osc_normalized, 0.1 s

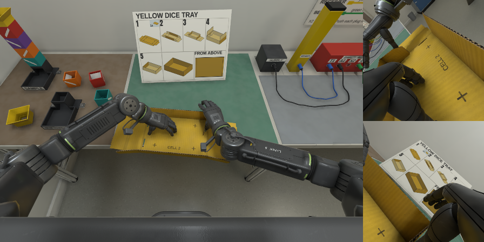R 507 -90 856, 54 16 -83, 79 24 56, 81, tips 12 -11 103, 17 88 105, 3 90 105, -10 90 102, -24 88 86. L 453 79 814, 1 -1 -100, 1 100 -1, 81, tips 13 11 103, 17 -82 106, 3 -90 105, -11 -90 102, -24 -88 86. Base. Head 0 57. Camera 121 0 1426, 54 0 -84, 0 -100 0

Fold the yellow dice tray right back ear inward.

[0.023, 0.039, 0.004, 0.000, 0.000, 0.000, -1.00, 0.006, -0.001, 0.006, 0.000, 0.000, 0.000, 0.000, 0.000, 0.000, 0.000, 0.000, 0.000, 0.000, 0.000, 0.000, 0.000, 0.000, 0.000, 0.000, 0.000, 0.000, -0.99, 0.000, 0.000, 0.000, 0.000, 0.000, 0.000, 0.000, 0.000, 0.000, 0.000, 0.000, 0.000, 0.000, 0.000, 0.000, 0.000, 0.000, 0.000, 0.000, 0.000]
